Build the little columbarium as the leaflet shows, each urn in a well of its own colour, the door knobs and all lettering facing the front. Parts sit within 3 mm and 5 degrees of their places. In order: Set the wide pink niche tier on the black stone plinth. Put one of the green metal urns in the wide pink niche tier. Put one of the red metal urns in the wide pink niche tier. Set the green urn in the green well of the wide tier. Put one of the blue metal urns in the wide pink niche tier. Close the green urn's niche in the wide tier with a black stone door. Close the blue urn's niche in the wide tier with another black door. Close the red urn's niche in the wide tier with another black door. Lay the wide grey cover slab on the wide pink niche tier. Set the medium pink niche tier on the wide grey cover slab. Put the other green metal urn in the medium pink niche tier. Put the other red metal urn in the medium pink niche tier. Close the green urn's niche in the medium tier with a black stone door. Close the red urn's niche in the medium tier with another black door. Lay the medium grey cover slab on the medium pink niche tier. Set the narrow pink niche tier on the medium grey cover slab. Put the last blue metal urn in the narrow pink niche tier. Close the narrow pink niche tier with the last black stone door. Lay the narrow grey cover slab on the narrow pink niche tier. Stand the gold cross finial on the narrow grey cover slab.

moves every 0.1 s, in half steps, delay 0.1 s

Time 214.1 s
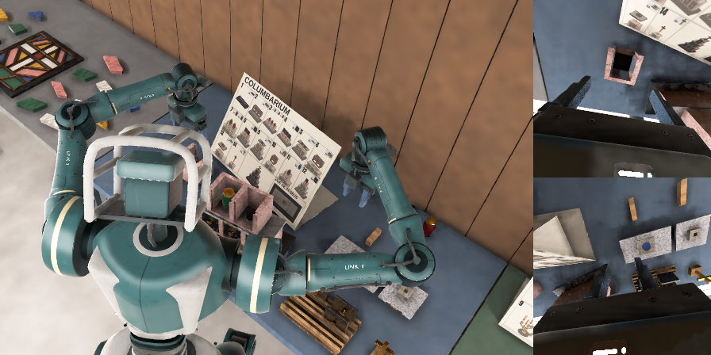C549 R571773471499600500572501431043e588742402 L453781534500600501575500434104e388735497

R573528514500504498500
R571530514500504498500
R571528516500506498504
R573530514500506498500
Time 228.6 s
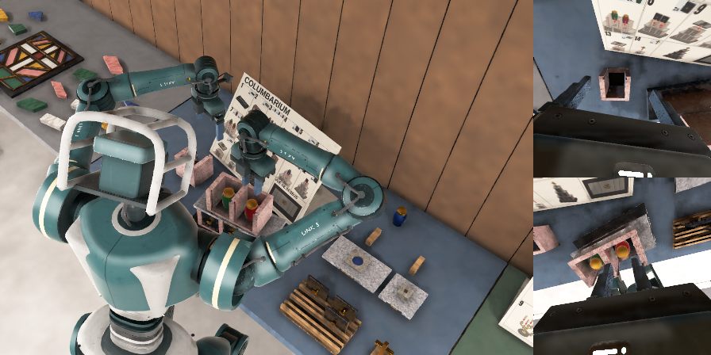C549 R501763470500600500572500431033e559712422 L469781543500600501558500419104e396735521

hold
hold
hold
hold
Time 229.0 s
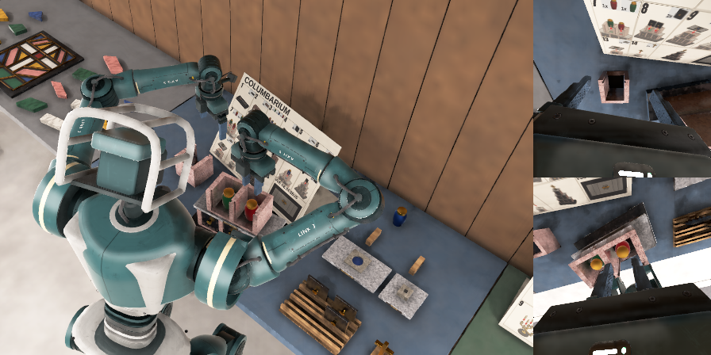C549 R501763470500600500571500430033e558712421 L470781544500600501557500418104e398735524

hold
R506502496500504500500
R514504493500510500503
R527506485500518500500
R535506480500526500495
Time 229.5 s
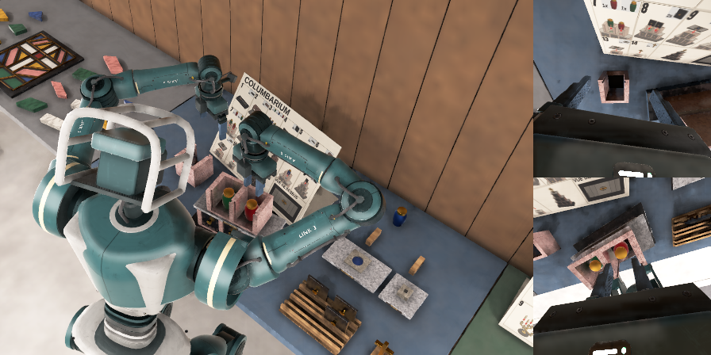C549 R502764469500600500568500427036e559713419 L470781544500600501557500418104e398735524

R541508476500530500500
R545510474500532500497
R545510474500532500500
R547510475500532500500e515522449
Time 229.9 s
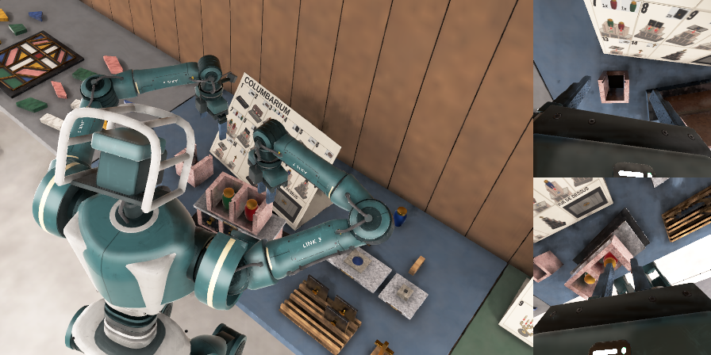C549 R511766464499600500551501414030e563718410 L470781544500600501557500418104e398735524

R545508474498532500500
R545508474498532498500
R547508475500532498500
R548506473500532500497
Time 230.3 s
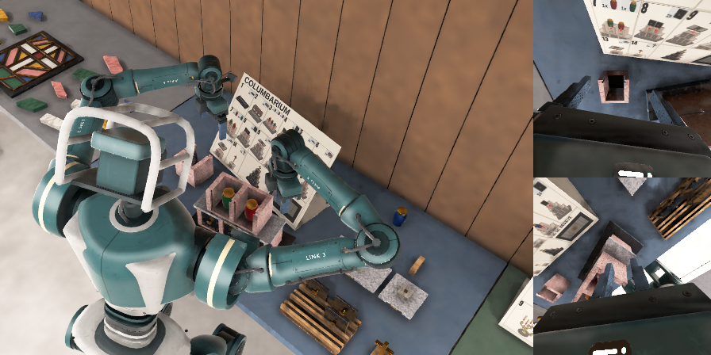C549 R521768458500600500528500404030e566723399 L470781544500600501557500418104e398734524

R548508471500532500507
R546512470500532500500
R544518466500534498500
R544522458498532498500
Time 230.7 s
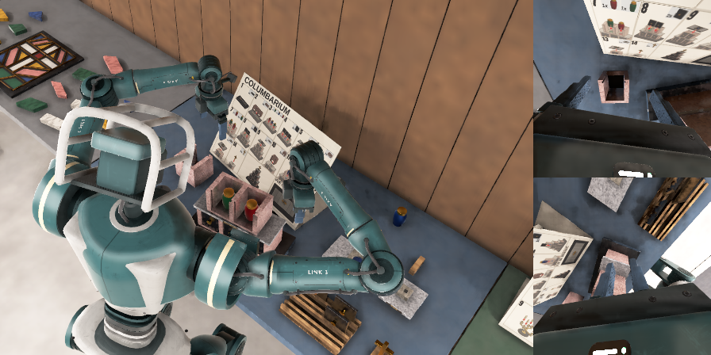C549 R532770452499600501504501400027e568732388 L470781544500600501557500418104e398734524

R543524448498530500500
R541528442500530500497
R537534438500530500500
R533536438500530500500
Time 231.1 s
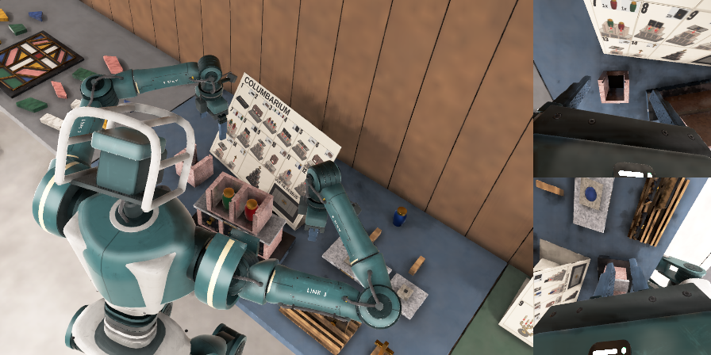C549 R541775441500600500480500402023e566745375 L470781544500600501557500418104e398734524

R533534438500528498500e467574442
R535536438498528500500e459564438
R536536436498528500500e452546433
R533536438498528498497e446532431
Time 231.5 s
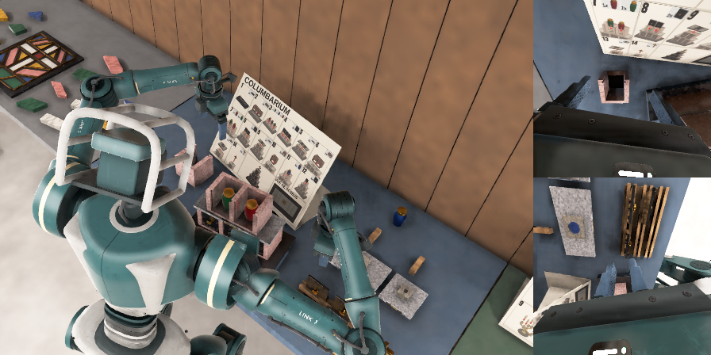C549 R549783428499600501459500409024e559761360 L470781544500600501557500418104e398734524

R529542438500526498500e438526432
R525544439500522500500e434512432
R517546441498518500500e433496436
R511546447498516500500e435484442
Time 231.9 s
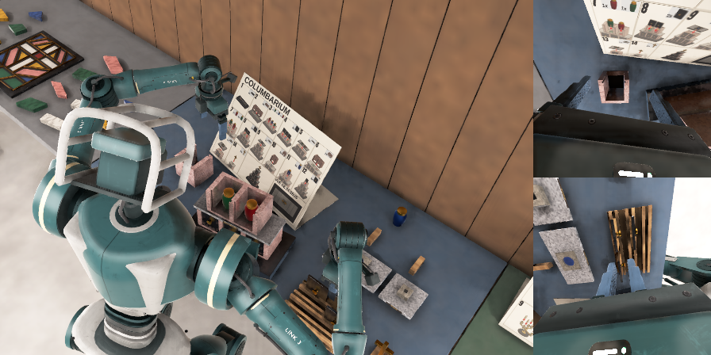C549 R555792414500600501442500419021e545766345 L470781544500600501557500418104e398735524

R506534462500510498500e448484459
R503520478500504498500
R503516490500502500500e485486487
R500516496
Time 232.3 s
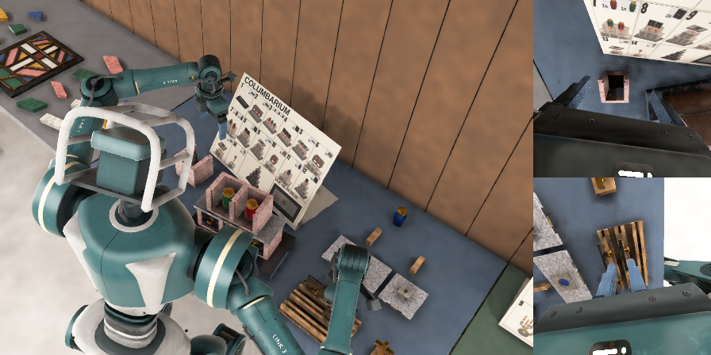C549 R557799405500600500436500424021e534764336 L470780544500600501557500418104e398734524

R500522498e494478494
R500532500
R500536500
R500534500
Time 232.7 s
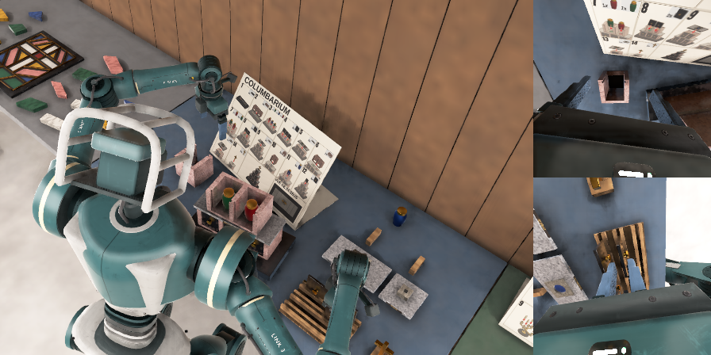C549 R557805405500600500435500424021e533760334 L470781544500600501557500418104e398735524

R500526498
R500516498
R500508500
hold
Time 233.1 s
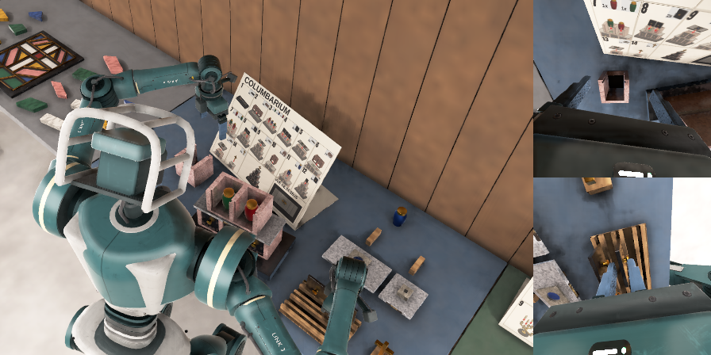C549 R557811404500600500435500424021e532759334 L470781544500600501557500418104e398735524

R500500500
R500500500500500500479
hold
hold
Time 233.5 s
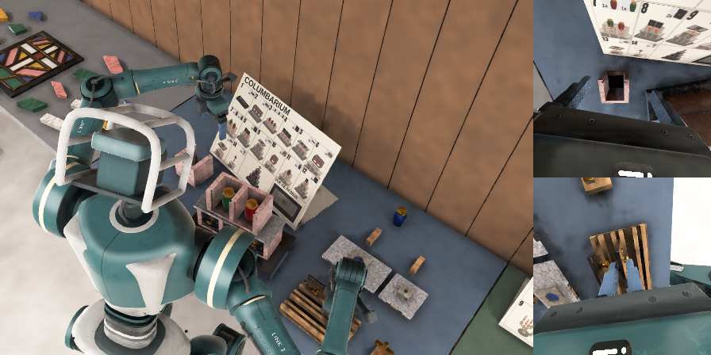C549 R557811404500600500435500424011e532759334 L470781544500600501557500418104e398735524

hold
hold
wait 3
R500490500
R500476500
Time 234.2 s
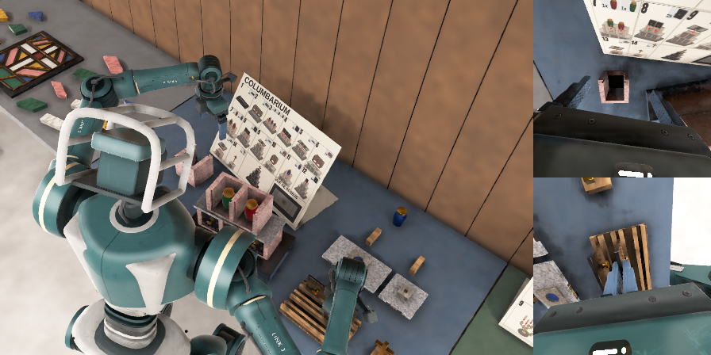C549 R557811404500600500435500424005e532759334 L470781544500600501557500418104e398735524

R500454502
R500436502e510478505
R500422500e510460503
R500420500e510452503 Le500502500
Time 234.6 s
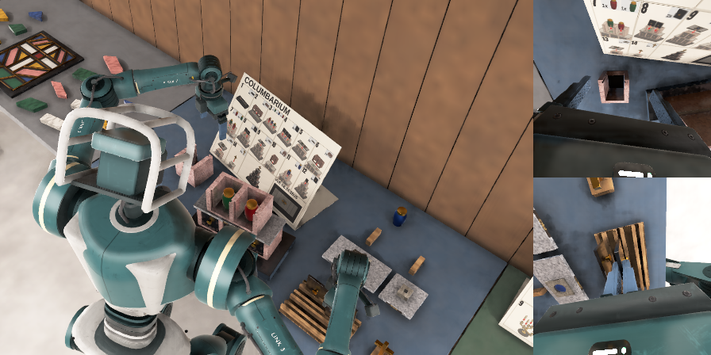C549 R557802405500600500435500424005e533757334 L470781544500600501557500418104e398734524

R493424512e518452509 Le500504500
R485432525500498500500e525450517
R474442541e535452528
R465452552500496500500e544454538
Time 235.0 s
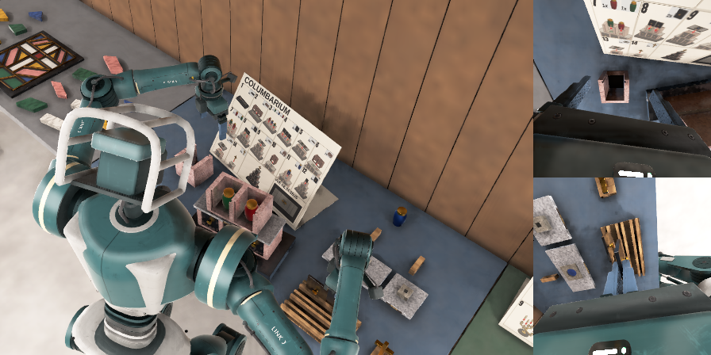C549 R556785407500600500436500424005e536747336 L470781544500600501557500418104e398734524

R461458558e550462547
R461456558500496500500e553466555
R461456558e559478563
R465458556500496502500e560492571
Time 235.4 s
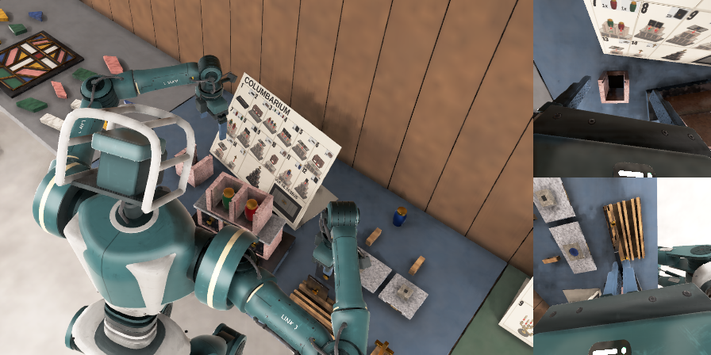C549 R548775419501600500438500422005e547738346 L470781544500600501557501418104e398735524

R476470541
R487482523
R491488514502500500500
R491490512
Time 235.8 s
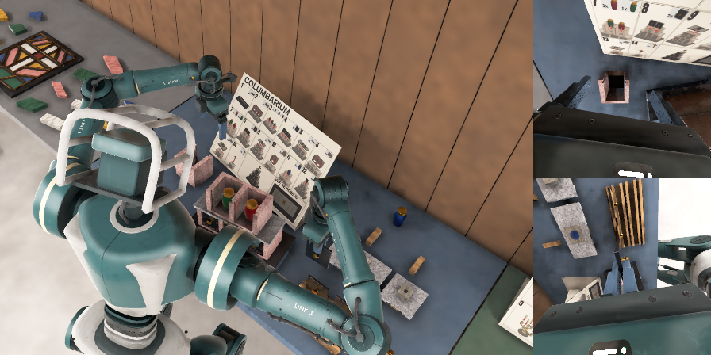C549 R542768428500600500439500421005e558739359 L470781544500600501557500418104e398735524

R491490512
R493492512e518514529
R493492512e507492514
R491490512e500474506
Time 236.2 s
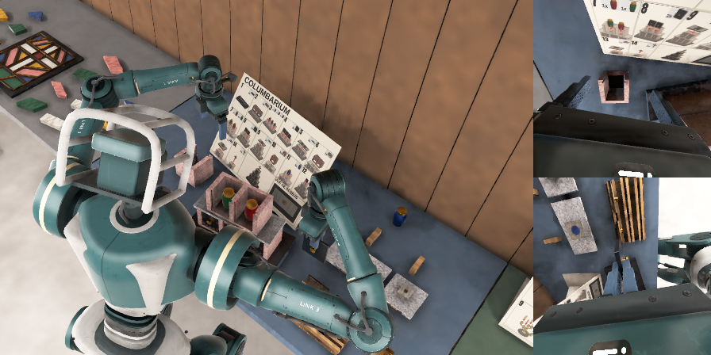C549 R540766430500600500439500421005e562743366 L470781544500600501557500418104e398735524

R487486517500498500500e490446499
R480476531
R474468541500496500500
R465466546502496500500
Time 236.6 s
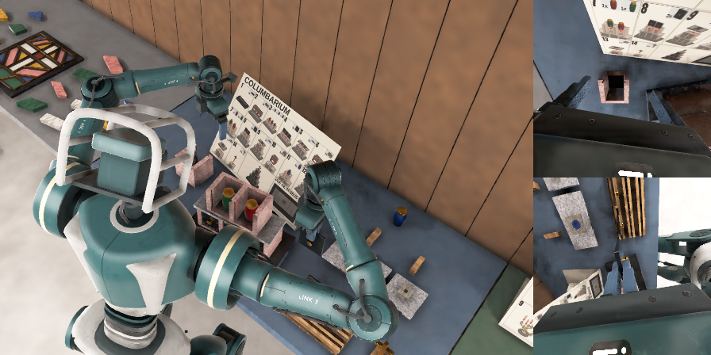C549 R537763434500600500440500420005e559729366 L470781544500600501557501418104e398735524

R457464552502496500500
R445470549502496500500
R434480542502494500500
R430486538502494502500e473442549
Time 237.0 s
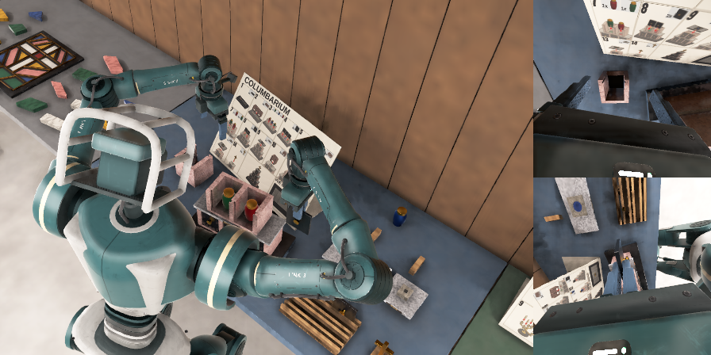C549 R528756445501600500442500418005e551706374 L470781544500600501557500418104e398735524

R430492536500496502500
R430496536500496502500
R428494536500494502500e475464557
R430492534502494502500e491482564
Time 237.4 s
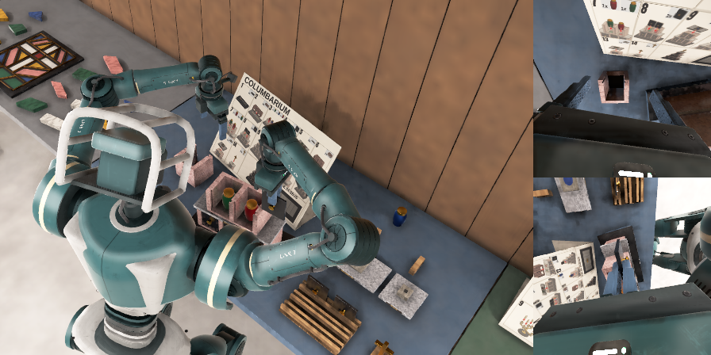C549 R512754453501600500446500416005e544693386 L470781544500600501557501418104e398735524

R436494533502496500500e494488566
R449496525e495492554
R465496516500498502500
R483500509e503502520
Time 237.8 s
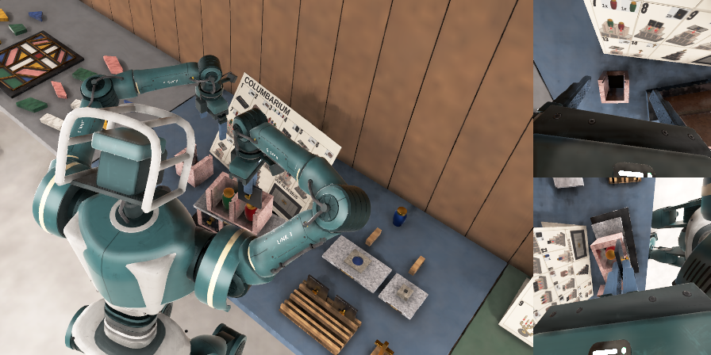C549 R498753460501600500449500414005e542690399 L470781544500600501557500418104e398735524

R496506504e513510515
R502514500e519516513
R502522500e521520515
R500522500e519518517
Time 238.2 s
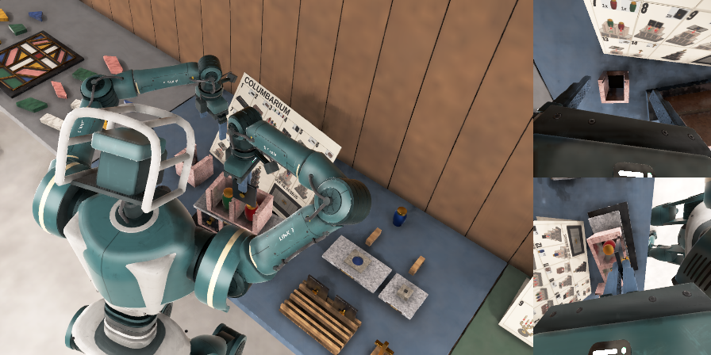C549 R496754461500600500450500414005e543691403 L470781544500600501557500418104e398735524

R500518500e515514515
R500510500
hold
hold
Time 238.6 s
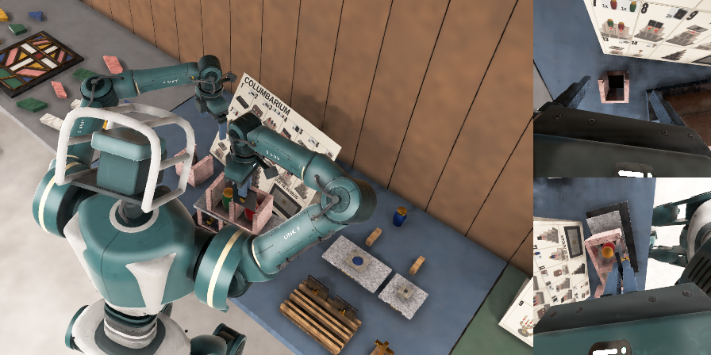C549 R496758461500600500450500414005e547694406 L470781544500600501557500418104e398735524

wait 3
R500500502
R500502502
R500502500
R500502498
R500504498
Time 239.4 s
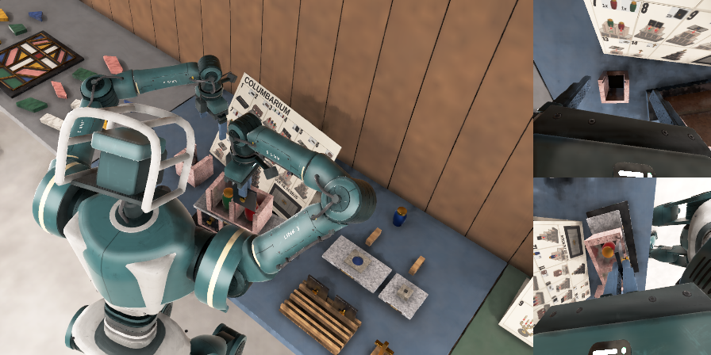C549 R496759462500600500450500414005e547694407 L470781544500600501557500418104e398735524

R500504500
R500504500
hold
R500504500
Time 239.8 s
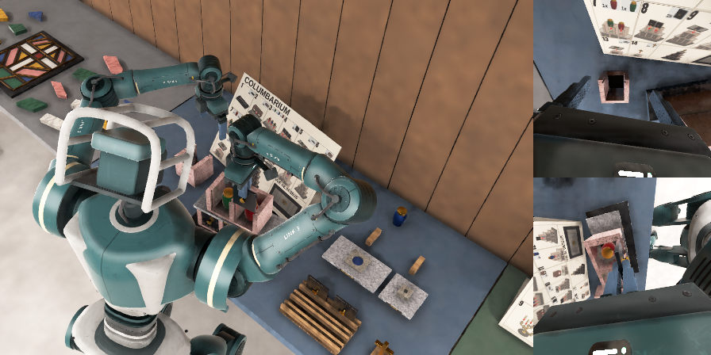C549 R496759461500600500450500414005e547694407 L470781544500600501557500418104e398735524

R500504500
R500506500
R500506500
R500508500
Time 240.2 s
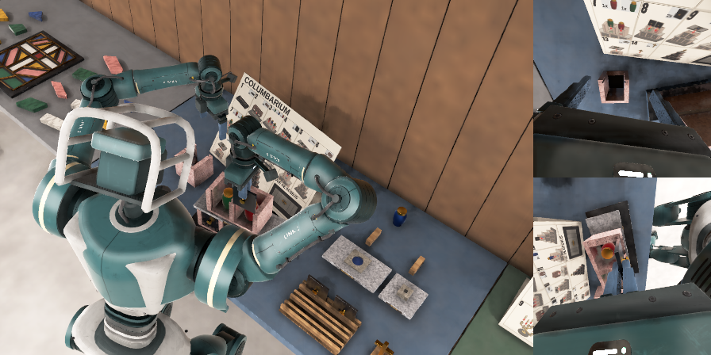C549 R496760461500600500450500414005e547694407 L470781544500600501557500418104e398735524

R500510500
R500510500
R500510500
R500510500
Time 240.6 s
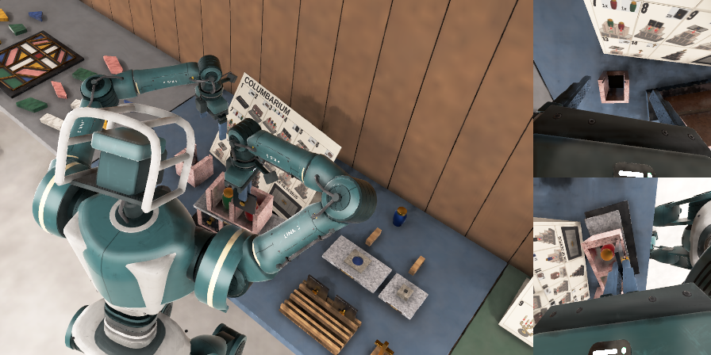C549 R496763461500600500450500414005e547695408 L470781544500600501557500418104e398735524

R500510500
R500510500
R498510500
R498510500e504506504
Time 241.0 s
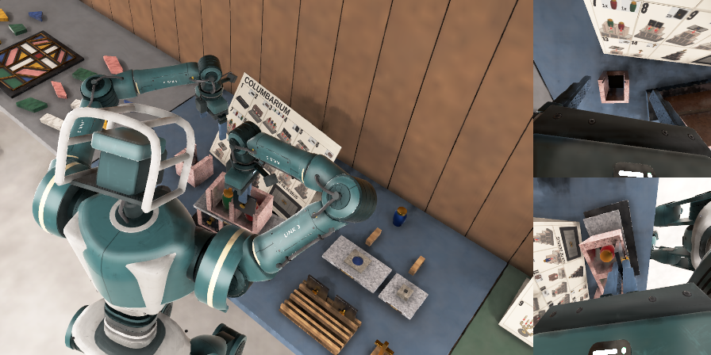C549 R496765461500600500450500414005e547695408 L470781544500600501557500418104e398735524

R500510500
R500510500500500500500
R500512500
R500512500
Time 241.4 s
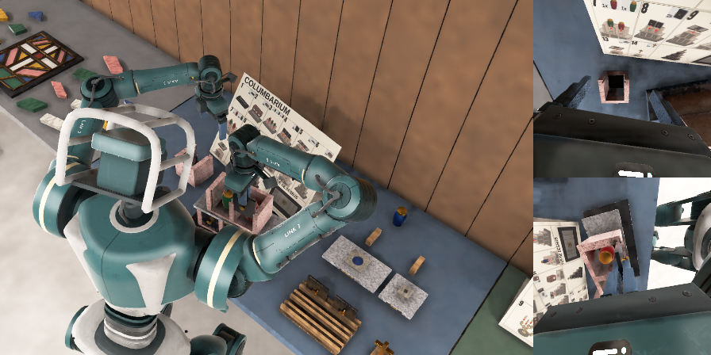C549 R496767462500600500450500414005e548696409 L470781544500600501557500418104e398735524

R500512500
R500510500
R500510500e510510509
R500510500
